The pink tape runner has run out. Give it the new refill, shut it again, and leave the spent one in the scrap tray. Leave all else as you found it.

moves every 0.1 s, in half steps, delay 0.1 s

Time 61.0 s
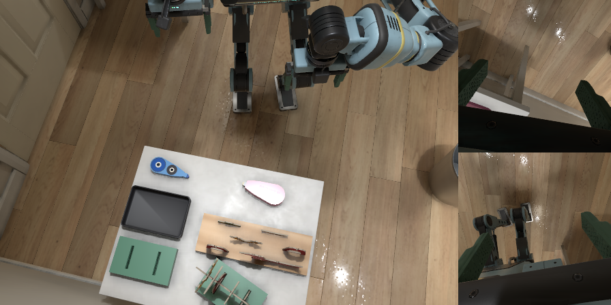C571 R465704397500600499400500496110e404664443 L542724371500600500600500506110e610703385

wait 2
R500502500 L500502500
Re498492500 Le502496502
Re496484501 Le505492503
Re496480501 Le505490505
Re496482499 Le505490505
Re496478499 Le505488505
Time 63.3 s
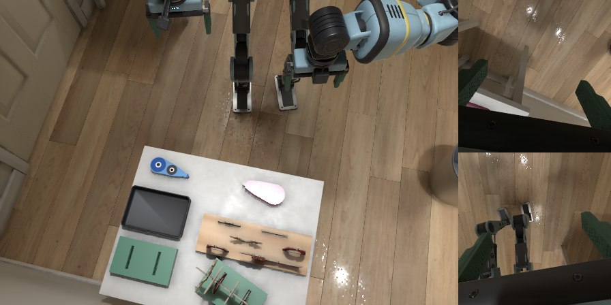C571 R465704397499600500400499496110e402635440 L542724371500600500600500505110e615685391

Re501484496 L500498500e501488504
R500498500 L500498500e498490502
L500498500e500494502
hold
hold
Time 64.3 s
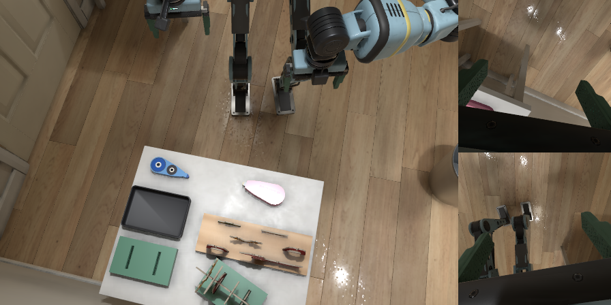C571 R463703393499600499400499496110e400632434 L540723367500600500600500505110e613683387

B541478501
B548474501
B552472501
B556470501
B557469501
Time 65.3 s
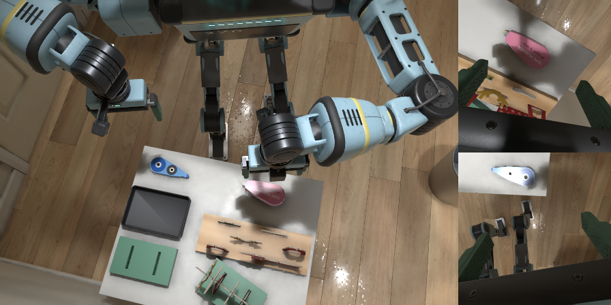C571 R437704336500600500400500495110e374632378 L514724310500600500600500506110e587683333

B523488500
B512493500
hold
hold
hold
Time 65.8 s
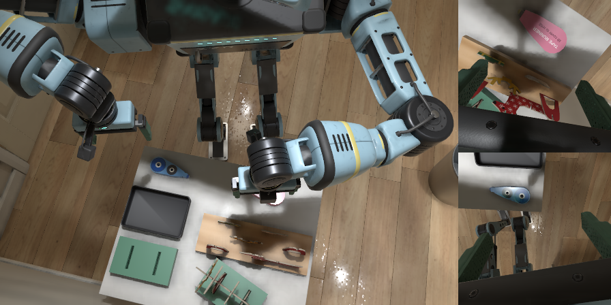C571 R434704330500600500400500495110e371632371 L511724304500600500600500506110e584683326

hold
hold
hold
hold
L502506502500492500462e504490501
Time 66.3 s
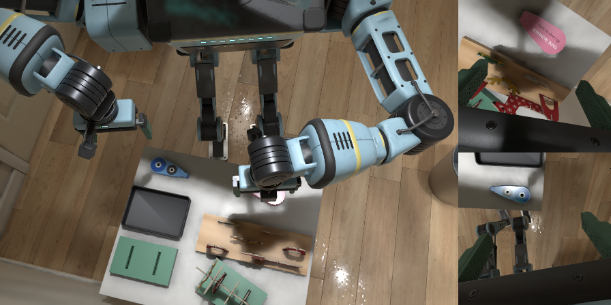C571 R434704330500600499400499495110e371632371 L512724304500600500600500506110e584683326

L504512501500484500500e509482503
L505516503500478500500e509490503
L505518507500474500500e509502503
L507522507500472500500
L509524507500470500500
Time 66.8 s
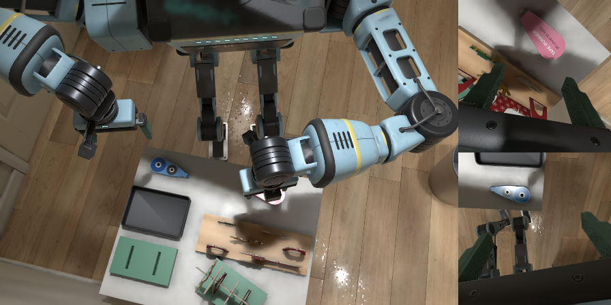C571 R434704330500600500400499495110e371632371 L513728305500600500596500527072e586682327

L509526509500466500500
L509526509500466500500
L507528507500464500500
L509530505500462500500
L509528503500464500500
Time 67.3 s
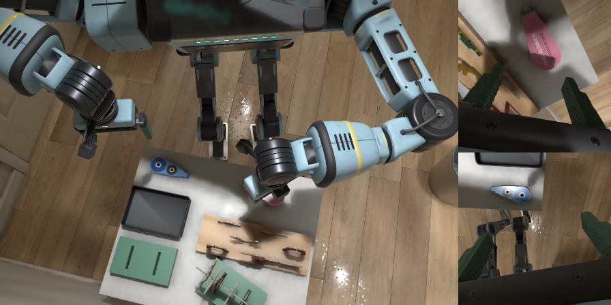C571 R434704330500600499400500495110e371632371 L515736307500600500582500558072e589687328

L507528505500464500500
L507526505500464500500
L509524505500466500500
L509524507500466500500
L509524507500468500500
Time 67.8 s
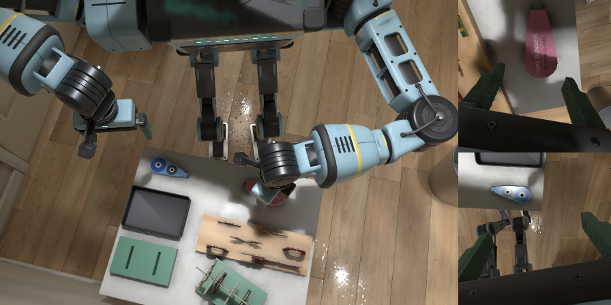C571 R434704330500600499400500495110e371632371 L518743309500600500558500582072e592691330

L507522507500472500500
L507520505500474500500
L507518505500478500500
L505514503500482500500
L502508502500488500500
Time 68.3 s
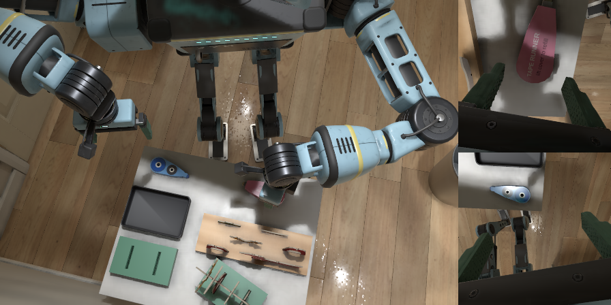C571 R434704330500600499400500495110e371632371 L519748310500600500537500593072e593695331

hold
hold
L500506502500502500490
L500512502
L500516500
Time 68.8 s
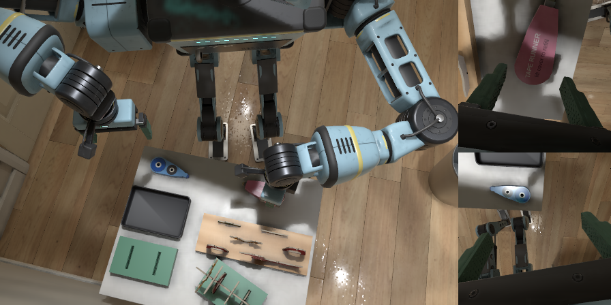C571 R434704330500600499400500495110e371632371 L519750310500600500536500593062e594696331

L500516500
L498520500
L498520498
L500520498
L500520498
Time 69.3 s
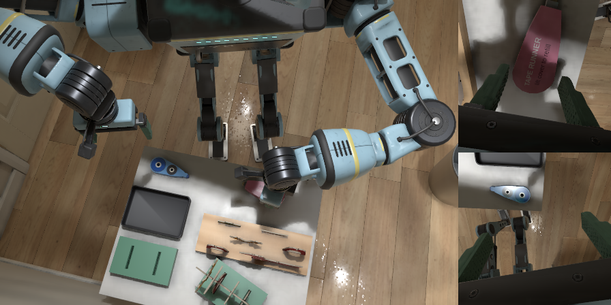C571 R434704330500600499400500495110e371632371 L519755310500600500536500593062e593698332

L500518500
L500514500
hold
hold
hold
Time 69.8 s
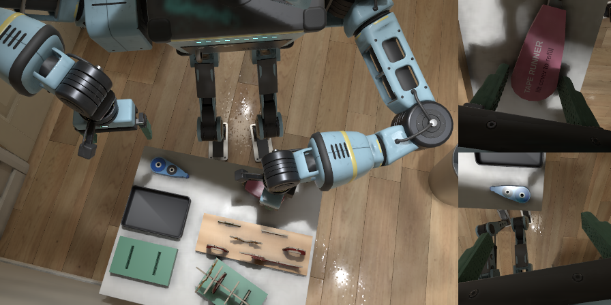C571 R434704330500600499400499495110e371632371 L519758310500600500536500593062e593700332

L498500500500500500493
hold
L500500500500500500493
L502500500500500500493
hold
L500500500
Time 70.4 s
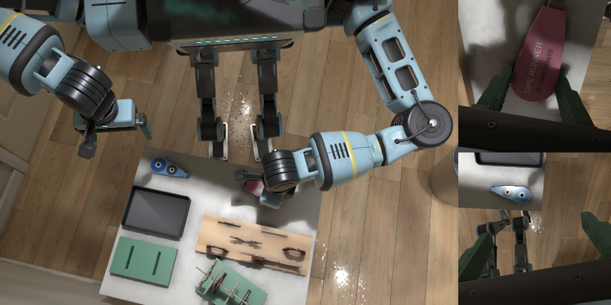C571 R434704330500600499400499495110e371632371 L519758310500600500536500593053e593700332

L500500500500500500493
L500500500500500500504
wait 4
L500498502
L500494502
L500490500
L500490500
L500490500
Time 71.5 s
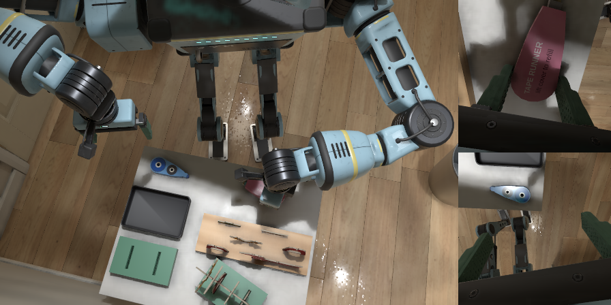C571 R434704330500600499400500495110e371632371 L519757310500600500536500593053e593699332

L500490498
L500492498
L500492498
L500492500
Le502490498
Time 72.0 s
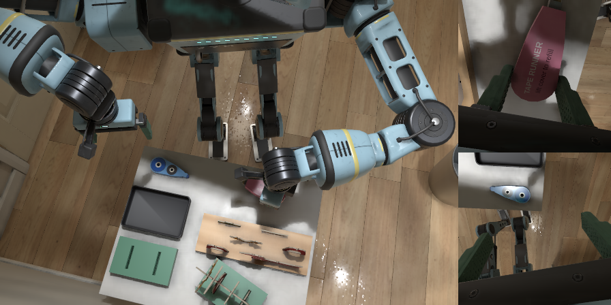C571 R434704330500600499400500495110e371632371 L519754310500600500536500593053e593698332

L500498500
hold
L500498500
hold
L500500500
L500504500
L500506500
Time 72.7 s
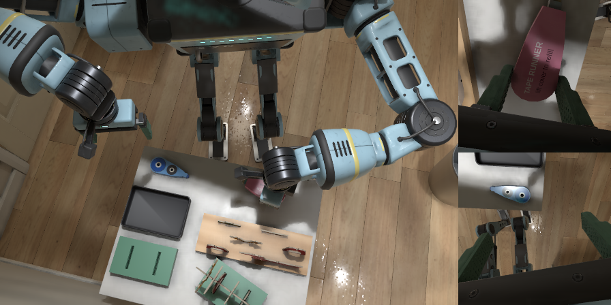C571 R434704330500600499400500495110e371632371 L519754310500600500536500593053e593697331

L500508500
L500510500
L500512500
L500510500
L500508502
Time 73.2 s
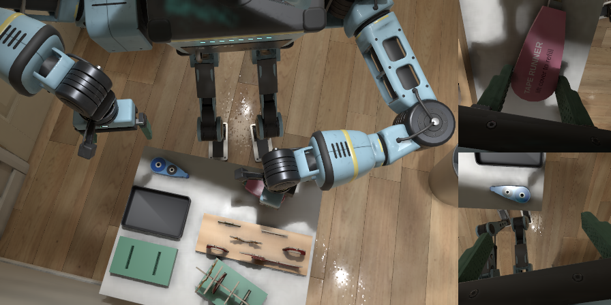C571 R434704330500600499400500495110e371632371 L519757310500600500536500593053e593698332

L500506502500500500514
L502504500500500500511
hold
hold
hold
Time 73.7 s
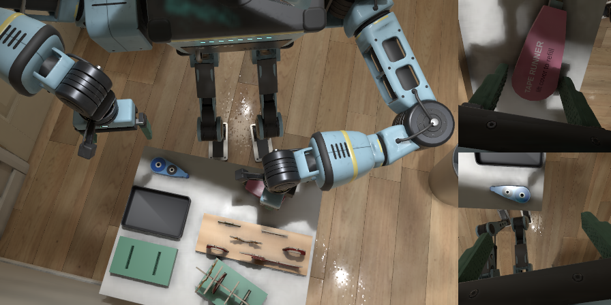C571 R434704330500600499400500495110e371632371 L519758310500600500536500593064e593699332

hold
L498500500501500508500
L498500500504498516500
L498498500505494519500
L498498502508494523500
L498498500508494525500
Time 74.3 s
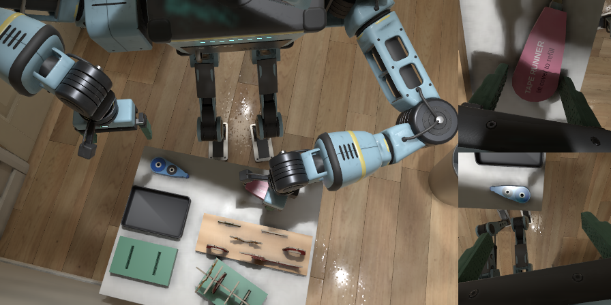C571 R434704330500600499400500495110e371632371 L519758310488599503533501594064e599701335

L500498498508494527500
L498498498509494529500
L496500501509494531500
L498500500509492531500
L498498500509492531500
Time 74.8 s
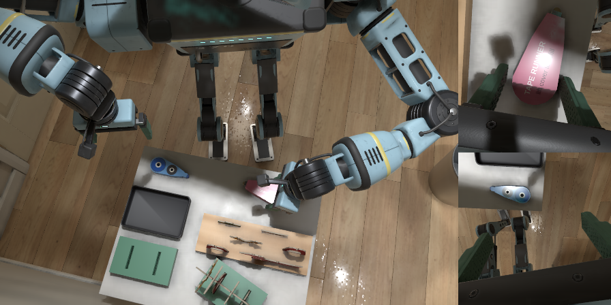C571 R434704330500600499400500495110e371632371 L518757310462592509527502596064e608707343

L500498500509494529500
L500500500508494527500
L498500500508494527500
L498498500508494525500
L500498500507496521500
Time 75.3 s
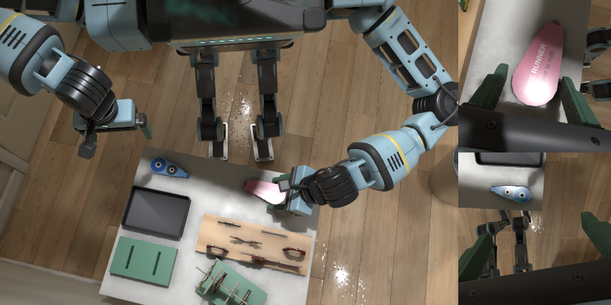C571 R434704330500600499400500495110e371632371 L518757310438578513521500598064e613713351

L500498500505496517500
hold
hold
hold
L500500502500500500460
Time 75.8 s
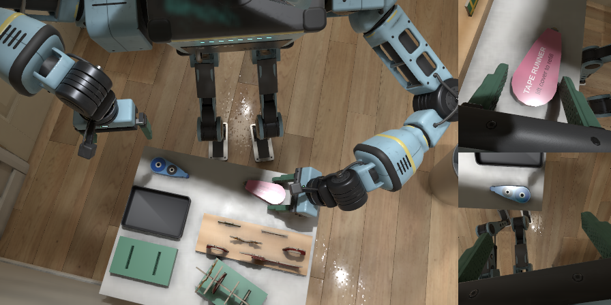C571 R434704330500600499400500495110e371632371 L518756310431571513519500598064e614714353

L501498504500500500460
L502498502500500500460
L502500500500500500490
L500500500500500500490
L500500500500500500490
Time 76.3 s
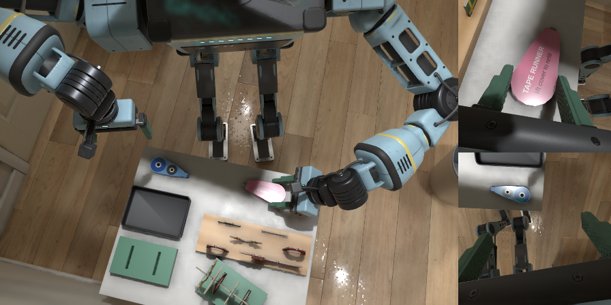C571 R434704330500600500400499495110e371632371 L518756311431571513519500598052e615714354

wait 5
R498500498
R493500497498502498500
R487500496497504496500
R481498495497506496500e487510518
R477498493495506497500e486510524
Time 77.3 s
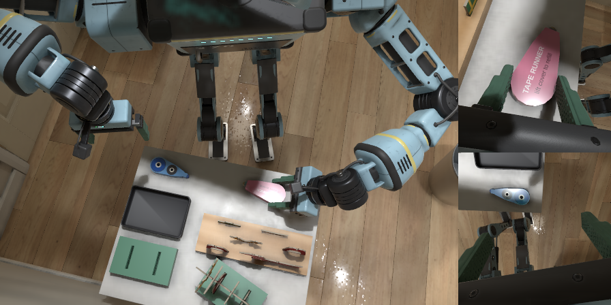C571 R431704329501600498400501498110e368634374 L518756311431571513519500598052e615714354

R476500491495506495500e480514527
R472502490495508493500e474524528
R468502489495508491500e470532531
R468506491494508489500e471536533
R468508491492508489500e471544533
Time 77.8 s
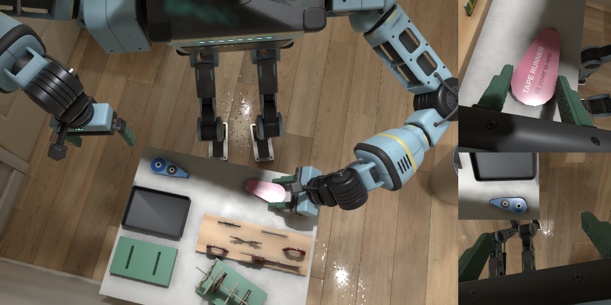C571 R424704326509599493401510504110e361641382 L518756311431571513519500598052e615714354

R470512490492508489500e470550531
R474516492494506487500e472554529
R480520491494504485500e473562524
R486524488494502485500e476568516
R494528489495498483500e479572511
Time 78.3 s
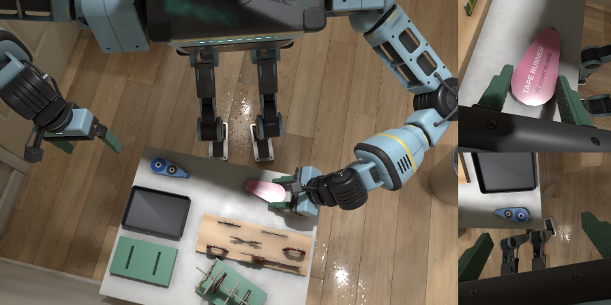C571 R417709324522596486403524508110e353658389 L518756311431571513519500598052e615714354

R504530487495496483500e483574505
R516532485493494483500e489576494
R528534484493490483500e493582481
R540534482493484483500e499586470
R552530482494482485500e506576459
